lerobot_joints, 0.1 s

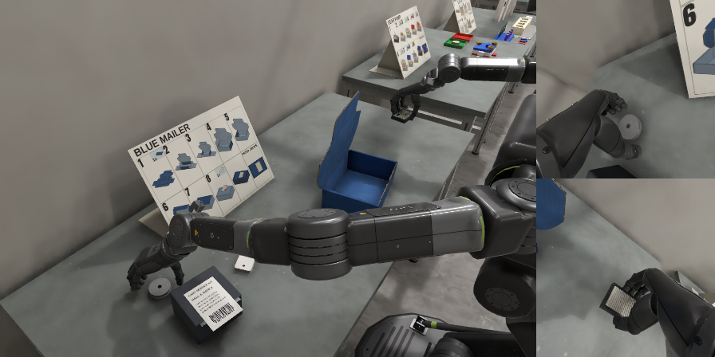R joints 69 93 -70 112 70 -52 32, 432 -462 924, 0 0 -100, 100 -9 0, 49, tips 15 14 124, 21 78 125, 4 78 125, -13 78 121, -28 74 109. L joints 93 49 -121 52 80 -36 49, 633 520 813, 0 0 -100, -86 -50 0, 77, tips 15 -1 124, 21 -93 126, 4 -93 125, -13 -94 121, -28 -95 107. Torso joints 265. Base. Camera 80 826 1550, 48 -64 -60, -80 -61 1
{"right_j1.pos": 68.7, "right_j2.pos": 92.5, "right_j3.pos": -70.2, "right_j4.pos": 112.1, "right_j5.pos": 70.4, "right_j6.pos": -51.7, "right_j7.pos": 32.2, "right_grip.pos": 51, "right_thumb_x.pos": 14.7, "right_thumb_y.pos": 14.4, "right_thumb_z.pos": 124.3, "right_index_x.pos": 20.7, "right_index_y.pos": 77.8, "right_index_z.pos": 125.2, "right_middle_x.pos": 3.8, "right_middle_y.pos": 78.1, "right_middle_z.pos": 125.3, "right_ring_x.pos": -12.6, "right_ring_y.pos": 77.8, "right_ring_z.pos": 121.4, "right_little_x.pos": -27.6, "right_little_y.pos": 74.1, "right_little_z.pos": 109.4, "left_j1.pos": 92.6, "left_j2.pos": 48.7, "left_j3.pos": -120.6, "left_j4.pos": 52.0, "left_j5.pos": 79.8, "left_j6.pos": -36.0, "left_j7.pos": 49.4, "left_grip.pos": 80, "left_thumb_x.pos": 14.6, "left_thumb_y.pos": -0.6, "left_thumb_z.pos": 124.1, "left_index_x.pos": 21.1, "left_index_y.pos": -92.6, "left_index_z.pos": 125.6, "left_middle_x.pos": 4.1, "left_middle_y.pos": -92.7, "left_middle_z.pos": 125.4, "left_ring_x.pos": -12.6, "left_ring_y.pos": -93.7, "left_ring_z.pos": 121.4, "left_little_x.pos": -27.5, "left_little_y.pos": -95.0, "left_little_z.pos": 107.0, "t1.pos": 264.7, "forward.pos": 0.0, "left.pos": 0.0, "turn_left.pos": 0.0}

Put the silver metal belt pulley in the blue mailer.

{"right_j1.pos": 68.7, "right_j2.pos": 92.5, "right_j3.pos": -70.2, "right_j4.pos": 112.1, "right_j5.pos": 70.4, "right_j6.pos": -51.7, "right_j7.pos": 32.2, "right_grip.pos": 35, "right_thumb_x.pos": 15.2, "right_thumb_y.pos": 35.5, "right_thumb_z.pos": 120.5, "right_index_x.pos": 20.7, "right_index_y.pos": 64.9, "right_index_z.pos": 123.3, "right_middle_x.pos": 4.0, "right_middle_y.pos": 72.2, "right_middle_z.pos": 124.3, "right_ring_x.pos": -12.2, "right_ring_y.pos": 75.4, "right_ring_z.pos": 121.3, "right_little_x.pos": -27.5, "right_little_y.pos": 73.9, "right_little_z.pos": 109.4, "left_j1.pos": 91.9, "left_j2.pos": 48.3, "left_j3.pos": -120.4, "left_j4.pos": 51.2, "left_j5.pos": 80.0, "left_j6.pos": -35.5, "left_j7.pos": 49.2, "left_grip.pos": 80, "left_thumb_x.pos": 14.6, "left_thumb_y.pos": -0.7, "left_thumb_z.pos": 124.2, "left_index_x.pos": 21.2, "left_index_y.pos": -92.4, "left_index_z.pos": 125.7, "left_middle_x.pos": 4.5, "left_middle_y.pos": -92.4, "left_middle_z.pos": 125.2, "left_ring_x.pos": -12.6, "left_ring_y.pos": -93.7, "left_ring_z.pos": 121.4, "left_little_x.pos": -27.5, "left_little_y.pos": -95.3, "left_little_z.pos": 107.3, "t1.pos": 264.7, "forward.pos": 0.0, "left.pos": -0.1, "turn_left.pos": 0.0}
